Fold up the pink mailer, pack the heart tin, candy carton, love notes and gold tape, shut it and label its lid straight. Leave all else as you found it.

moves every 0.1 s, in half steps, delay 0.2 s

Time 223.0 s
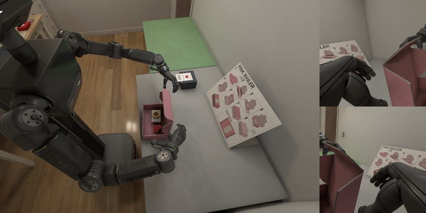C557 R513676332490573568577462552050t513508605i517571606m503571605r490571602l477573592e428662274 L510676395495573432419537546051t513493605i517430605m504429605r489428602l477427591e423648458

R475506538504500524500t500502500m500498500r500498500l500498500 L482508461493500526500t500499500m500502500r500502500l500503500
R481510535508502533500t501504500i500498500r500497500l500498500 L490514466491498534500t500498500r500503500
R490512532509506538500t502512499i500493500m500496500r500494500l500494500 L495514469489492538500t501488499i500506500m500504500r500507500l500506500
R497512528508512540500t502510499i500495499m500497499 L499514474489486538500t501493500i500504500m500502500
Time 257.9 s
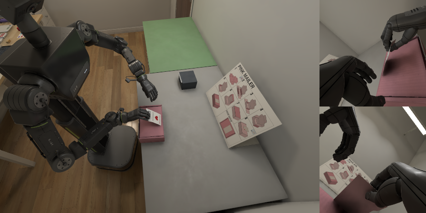C557 R478685358585553505552415509000t513535604i517543604m503542604r490541601l477542592e381673295 L480683387517596479441527576035t512485604i517437605m503437605r490436602l477435591e425653481

R480530502
R483528501
R487526499
R489518498
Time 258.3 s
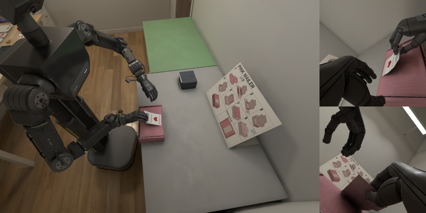C557 R474691358585553505552415509000t513535604i517543604m503542604r490541601l477542592e379673295 L480683387517596479441527576035t512485604i517437605m503437605r490436602l477435591e425653481

R494510499
hold
hold
hold
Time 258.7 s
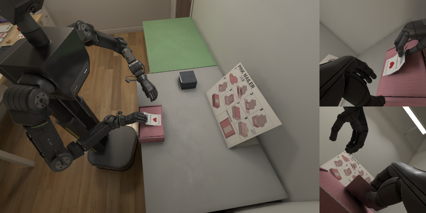C557 R473694358585553505552415509000t513535604i517543604m503542604r490541601l477542592e378673295 L480683387517596479441527576035t512485604i517437605m503437605r490436602l477435591e425653481

hold
hold
Ri499482489
R499500502
hold
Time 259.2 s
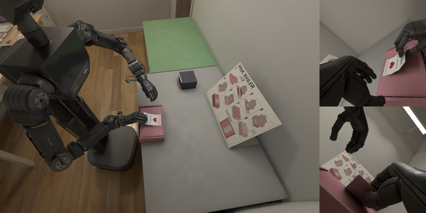C557 R473694358585553505552415509000t513535604i517543604m503542604r490541601l477542592e378673295 L480683387517596479441527576035t512485604i517437605m503437605r490436602l477435591e425653481

hold
hold
R498498499 L511504474503514502500m500499500l500499500
L524508449507528504500t500501500i500499500r500499500
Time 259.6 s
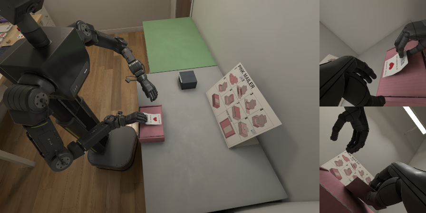C557 R473694358585553505552415509000t513534604i518542603m503542604r490541601l477542592e379673295 L480683387517596479441527576035t512485604i517437605m503437605r490436602l477435591e425653481

L534514432510538506500
L539516428512540507500m500499500l500499500
L536518426515538507500t500501500r500499500
L529520424515532507500
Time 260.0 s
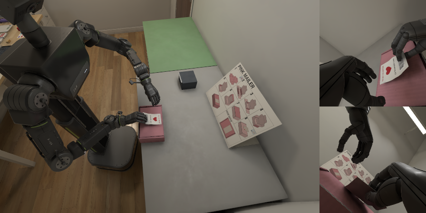C557 R473694358585553505552415509000t513534604i518542603m503542604r490541601l477542592e379673295 L484685379511598481453522585037t512485604i517436605m503436605r490435602l477434591e433653475

L519530423516524508500
L509540424517514506500
L504546435516506505500
L501546452512502503500
